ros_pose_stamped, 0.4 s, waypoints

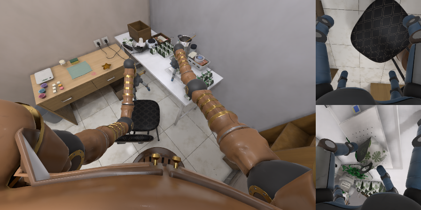R 984 -85 790, 35 -14 -93, 39 92 0, 75, tips 0 -48 179, 140 0 163, 0 47 179, -144 0 160. L 703 283 751, 5 -1 -100, 5 -100 1, 195, tips 0 110 179, 110 0 179, 0 -110 179, -110 0 179. Camera 106 10 1522, 50 7 -86, 13 -99 0
right_pose: {position: {x: 0.9845, y: -0.0851, z: 0.7902}, orientation: {x: 0.193, y: 0.962, z: -0.036, w: 0.189}}
right_gripper: {position: 0.0754}
right_thumb: {thumb_x: 0.0000, thumb_y: -0.0475, thumb_z: 0.1788}
right_index: {index_x: 0.1395, index_y: -0.0001, index_z: 0.1632}
right_middle: {middle_x: -0.0001, middle_y: 0.0475, middle_z: 0.1787}
right_ring: {ring_x: -0.1436, ring_y: -0.0001, ring_z: 0.1597}
left_pose: {position: {x: 0.7032, y: 0.2827, z: 0.7512}, orientation: {x: 0.999, y: 0.027, z: 0.027, w: 0.006}}
left_gripper: {position: 0.1954}
left_thumb: {thumb_x: 0.0000, thumb_y: 0.1098, thumb_z: 0.1788}
left_index: {index_x: 0.1098, index_y: 0.0000, index_z: 0.1788}
left_middle: {middle_x: 0.0000, middle_y: -0.1099, middle_z: 0.1788}
left_ring: {ring_x: -0.1098, ring_y: 0.0000, ring_z: 0.1788}

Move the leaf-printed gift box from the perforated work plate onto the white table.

right_pose: {position: {x: 0.9839, y: -0.0853, z: 0.7893}, orientation: {x: 0.193, y: 0.962, z: -0.036, w: 0.189}}
right_gripper: {position: 0.0678}
right_thumb: {thumb_x: 0.0000, thumb_y: -0.0420, thumb_z: 0.1787}
right_index: {index_x: 0.1459, index_y: -0.0001, index_z: 0.1573}
right_middle: {middle_x: -0.0001, middle_y: 0.0424, middle_z: 0.1787}
right_ring: {ring_x: -0.1457, ring_y: -0.0001, ring_z: 0.1576}
